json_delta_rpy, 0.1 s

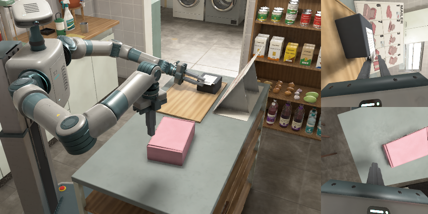R 571 -292 217, 0 0 -100, 71 71 0, 0. L 808 390 89, 90 -40 -19, 17 -8 98, 26. Base. Camera 682 -1358 992, -6 85 -52, 100 6 -1

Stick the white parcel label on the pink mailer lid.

{"left": {"position": {"x": 0.2, "y": -0.1, "z": 0.3}}}
